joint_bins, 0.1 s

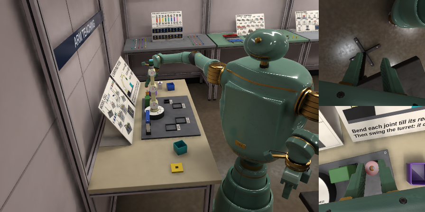R joints 99 120 -104 56 -87 67 -53, 98 -849 1000, 38 -26 -89, -59 -81 -2, 23. L joints 113 75 -107 135 127 -105 14, 333 305 1050, -1 0 -100, -98 -21 1, 33. Torso joints 368. Base. Camera 1003 485 1727, -53 -69 -50, -78 62 -5

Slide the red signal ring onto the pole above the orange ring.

132 128 123 128 129 125 128 40 128 128 128 128 128 128 128 75 128 128 128 128
